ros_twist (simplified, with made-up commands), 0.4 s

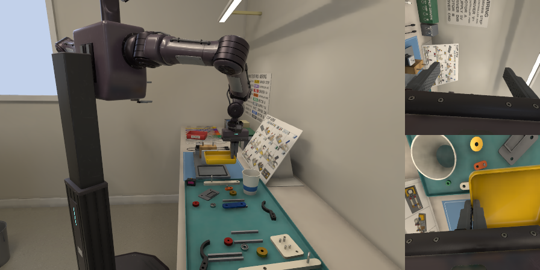R 381 -390 1004, 0 0 -100, -74 67 0, 2. L 430 303 1241, 71 -71 0, 0 0 100, 110. Base. Camera -413 -919 1349, 72 65 -26, 67 -74 2

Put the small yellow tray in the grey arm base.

right_twist: {linear: {x: 0.146, y: 0.192, z: -0.024}, angular: {x: -0.01, y: 0.00, z: -0.02}}
right_gripper: {position: 0.003}
left_twist: {linear: {x: 0.000, y: 0.001, z: 0.000}, angular: {x: 0.00, y: 0.00, z: 0.00}}
left_gripper: {position: 0.110}
cmd_vel: {linear: {x: 0.000, y: 0.000}, angular: {z: 0.000}}
